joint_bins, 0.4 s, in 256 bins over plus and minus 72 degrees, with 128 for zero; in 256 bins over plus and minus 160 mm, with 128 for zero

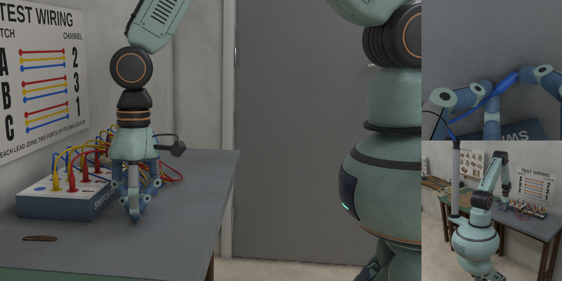R joints -16 40 102 1 30 -29, 461 158 17, -1 5 -100, 71 70 3, 21, tips 0 -8 147, 36 20 146, -6 4 147. Torso joints 278. Base. Camera 224 885 308, 13 -97 -22, -99 -14 0

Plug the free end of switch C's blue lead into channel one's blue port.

145 131 125 192 145 57 31 128 128 128 128 128 128 126 130 129 128 128 128 128
